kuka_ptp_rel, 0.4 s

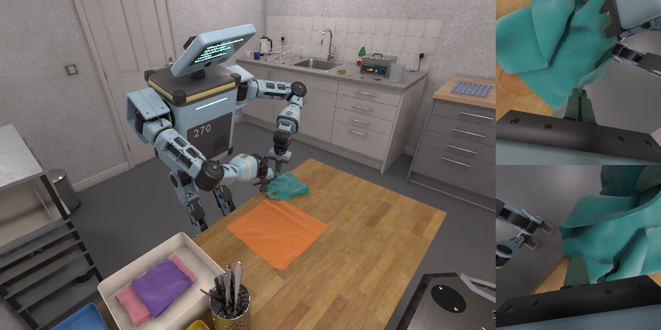R joints 70 -6 -104 83 57 -63 -48, 280 165 768, -2 25 -97, 58 79 19, 0. L joints 84 65 -111 128 62 -68 1, 267 286 822, -9 0 -100, -93 -36 8, 3. Torso joints 493. Base. Camera 1026 -685 1651, -60 59 -54, 72 69 -4

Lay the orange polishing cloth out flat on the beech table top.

L: PTP_REL {A1 1.45, A2 -1.55, A3 1.35, A4 -5.37, A5 2.12, A6 1.01, A7 -9.57}
L: GRIP(0.0)
